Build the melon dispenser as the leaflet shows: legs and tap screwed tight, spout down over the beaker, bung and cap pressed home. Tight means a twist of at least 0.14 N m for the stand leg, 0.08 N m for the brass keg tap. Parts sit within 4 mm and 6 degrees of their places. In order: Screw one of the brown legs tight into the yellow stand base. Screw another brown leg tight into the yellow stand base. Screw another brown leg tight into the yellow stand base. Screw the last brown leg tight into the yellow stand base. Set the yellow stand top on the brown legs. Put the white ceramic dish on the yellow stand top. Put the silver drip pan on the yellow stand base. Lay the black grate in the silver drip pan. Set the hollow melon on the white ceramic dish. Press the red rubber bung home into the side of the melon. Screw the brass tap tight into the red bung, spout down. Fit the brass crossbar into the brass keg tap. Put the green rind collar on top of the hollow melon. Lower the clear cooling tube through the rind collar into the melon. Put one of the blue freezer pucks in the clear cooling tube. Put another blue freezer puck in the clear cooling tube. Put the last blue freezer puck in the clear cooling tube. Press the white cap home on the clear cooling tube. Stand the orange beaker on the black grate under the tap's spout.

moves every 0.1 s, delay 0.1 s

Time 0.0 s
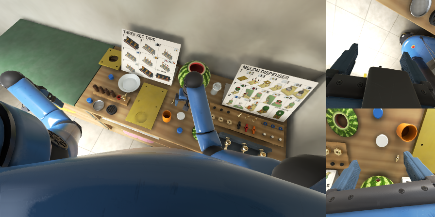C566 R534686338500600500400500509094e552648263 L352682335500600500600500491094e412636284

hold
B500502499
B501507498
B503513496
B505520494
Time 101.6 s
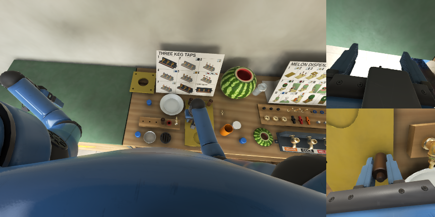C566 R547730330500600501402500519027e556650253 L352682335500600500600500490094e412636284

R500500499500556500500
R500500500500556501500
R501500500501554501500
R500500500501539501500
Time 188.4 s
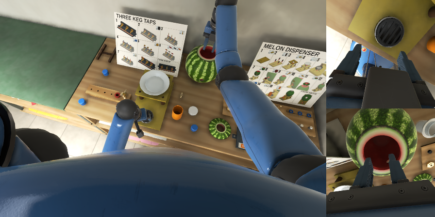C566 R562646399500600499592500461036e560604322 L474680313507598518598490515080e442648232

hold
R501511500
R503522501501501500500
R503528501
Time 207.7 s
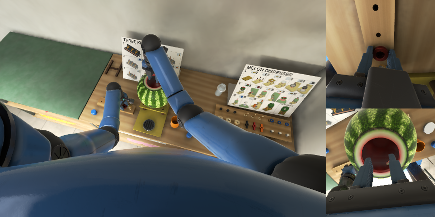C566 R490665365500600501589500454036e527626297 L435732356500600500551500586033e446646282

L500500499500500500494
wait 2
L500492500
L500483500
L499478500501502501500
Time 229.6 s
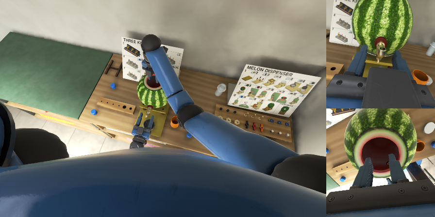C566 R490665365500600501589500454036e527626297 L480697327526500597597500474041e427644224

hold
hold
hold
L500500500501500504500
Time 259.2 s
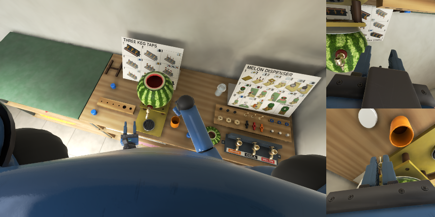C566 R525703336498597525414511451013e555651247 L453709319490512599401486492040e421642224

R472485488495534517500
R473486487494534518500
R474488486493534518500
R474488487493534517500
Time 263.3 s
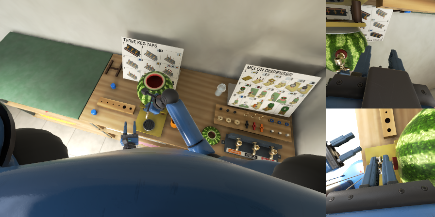C566 R479688332447584514526500597013e549650255 L453709319490512599401486492040e421642224

hold
hold
R501500500500500500514
R500500500500500500511
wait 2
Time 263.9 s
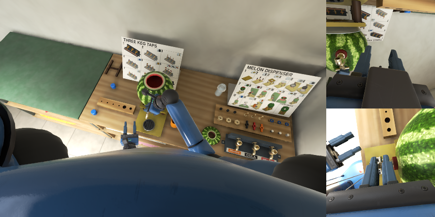C566 R479688332447584514526500597013e550650255 L453709319490512599401486492040e421642224

hold
hold
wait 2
R505492498
R511484497
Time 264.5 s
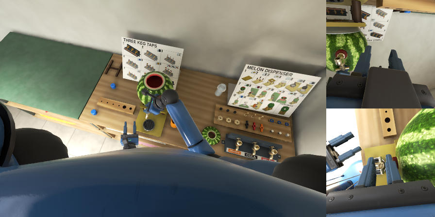C566 R479688332447584514526500597024e550650255 L453709319490512599401486492040e422642224

R514482496501498499500
R518484494502495498500
R527489490502489495500
R537496485502484491482
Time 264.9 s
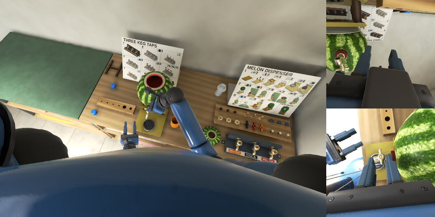C566 R487681330449585513520497598024e552650252 L453709319490512599401486492040e421642224

R548504480501481489500
R557510477500479488500
R560515477499478487500
R560519479499478488500
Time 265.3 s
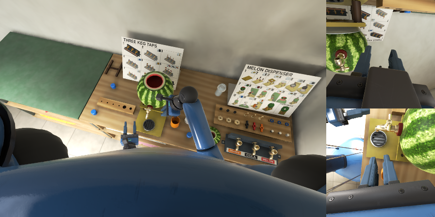C566 R506682322459591503494494600009e555651248 L453709319490512599401486492040e422642224

R560524485500478489500
R560528489501479489500
R558530493502480490500
R558531494502479491500
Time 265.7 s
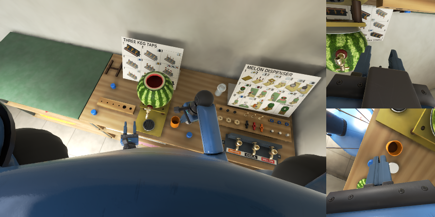C566 R535694314477597492458497591002e557651240 L453709319490512599401486492040e421642224

R558529494501476493500
R559526492499473495500
R557524489496471498500
R554523488493469501500
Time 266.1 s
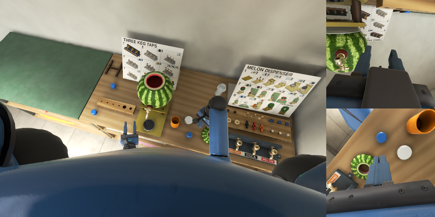C566 R561706311488598486427501569002e557651241 L453709319490512599401486492040e421642224

R546524489491472504500
R536524490491476505500
R523522493494482504500
R512518497497488503500
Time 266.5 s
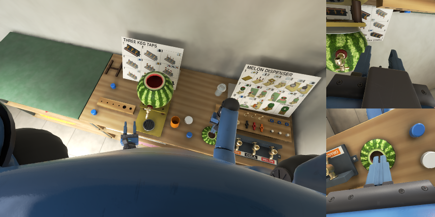C566 R579716306490595470406501535002e560651249 L453709319490512599401486492040e421642224

R505510499
R501503499499498500500
hold
R500500500
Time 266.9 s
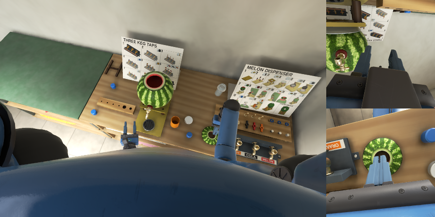C566 R581720306490594467404500528002e560650251 L453709319490512599401486492040e421642224

R501502500
R501508501
R501516502
R501522502501500500500
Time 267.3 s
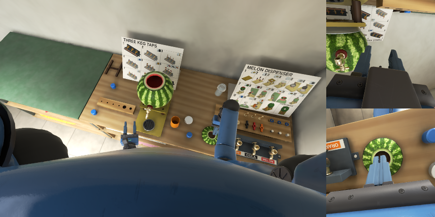C566 R581723306490594467404500527002e561650252 L453709319490512599401486492040e421642224

R500525502
R500524501
R500520500500500499519
R500515500
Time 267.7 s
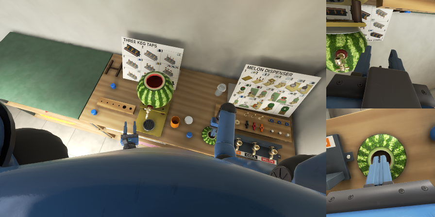C566 R581734307490594467404500527002e562650256 L453709319490512599401486492040e421642224

R500511500
R500506500
hold
hold
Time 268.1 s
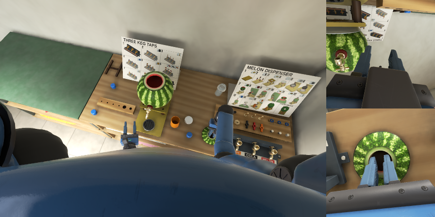C566 R581738307491594467404501527019e562650257 L453709319490512599401486492040e422642224

hold
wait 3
R500491500
R500481500500501500500
R497471501501506498500
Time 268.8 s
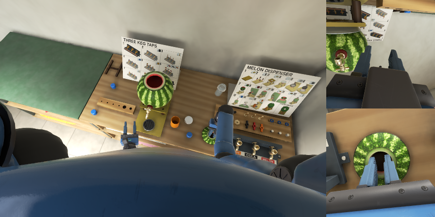C566 R581736307491594467404501527019e562650256 L453709319490512599401486492040e421642224

R493465504502512496500
R487464510505517495500
R479466516508522494500
R469468524510528494500
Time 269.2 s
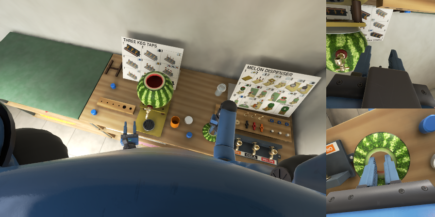C566 R577720310491597475412504547020e559651248 L453709319490512599401486492040e421642224

R462468531513533495500
R462464535513535497500
R466460535511535500500
R469455534510533501500
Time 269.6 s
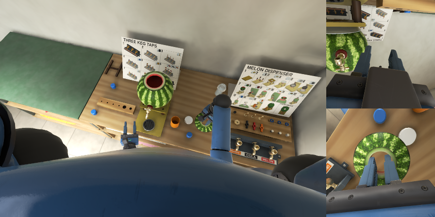C566 R561705324492600498446497584020e558651246 L453709319490512599401486492040e421642224

R471451532509530502500
R468450529509527504500
R464452525509525506500
R460453522509524508500
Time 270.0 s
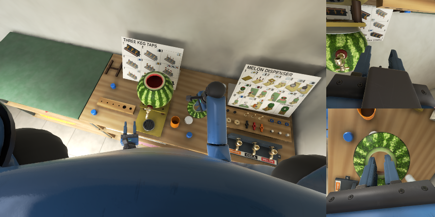C566 R547683337491598516488483598020e556650253 L453709319490512599401486492040e421642224

R457454518508523510500
R453458517506522512500
R450462517503523514500
R448469518497524515500
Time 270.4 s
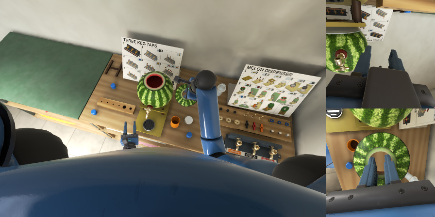C566 R527664346484594531526474593020e552649262 L453709319490512599401486492040e421642224

R447477520492525514500
R455487519490523512500
R466496514490519509500
R479504509492515506500
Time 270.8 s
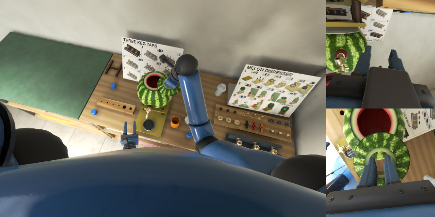C566 R506656353477594527561492579020e544643276 L453709319490512599401486492040e422642223

R490508504495511504500
R498506501
R500501500500501501500
hold
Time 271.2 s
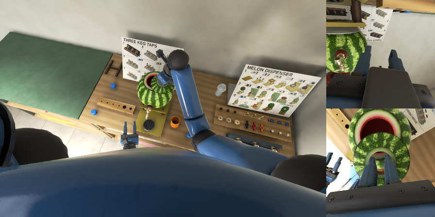C566 R501658355476594524571501570020e542642277 L453709319490512599401486492040e421642224

hold
R493502507
R486504514
R481506518
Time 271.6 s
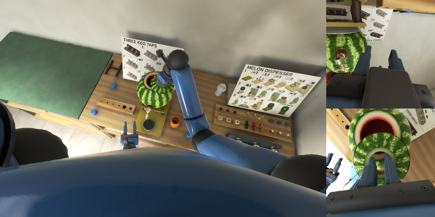C566 R499659358475594524571501570020e541641280 L453709319490512599401486492040e421642224

R479506519500500499500
R482505516
R488505511
R494508505
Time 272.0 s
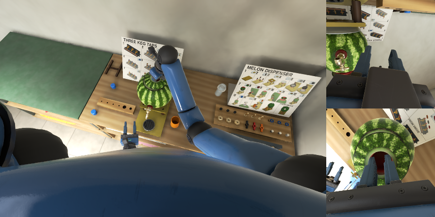C566 R492661364477594523571500570020e537638284 L453709319490512599401486492040e422642223

R499509501
R501506499
R501501500
hold
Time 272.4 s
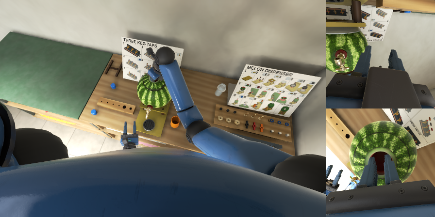C566 R490665366476594524571500570020e536638285 L453709319490512599401486492040e421642224

hold
hold
R499500499
R499502499
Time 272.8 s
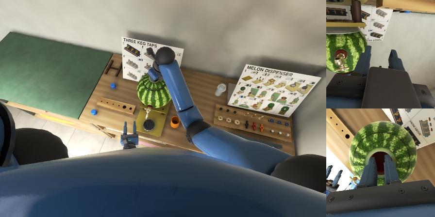C566 R490665366476594524571500570020e537638284 L453709319490512599401486492040e422642224

R500505499
R501506500
R500506500
R500503500
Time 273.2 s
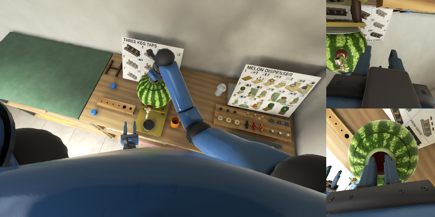C566 R490668366476594524571500570020e537638284 L453709319490512599401486492040e421642224

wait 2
R500500500500500500490
R500500500500500500490
R500500500500500500490
hold
R500500500500500500497
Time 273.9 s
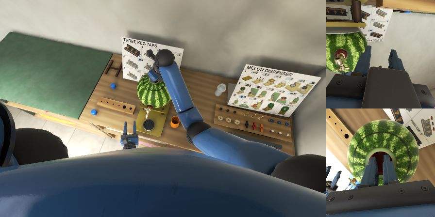C566 R490668366476594524571500570010e537638284 L453709319490512599401486492040e421642224

hold
hold
hold
hold
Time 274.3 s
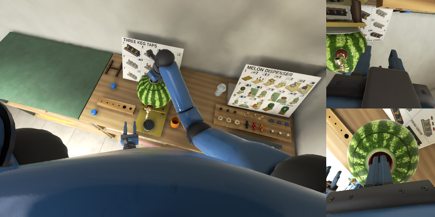C566 R490668366476594524571500570003e537638284 L453709319490512599401486492040e421642224

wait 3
R502491497
R505483495
R506479495
R508478496500501500500
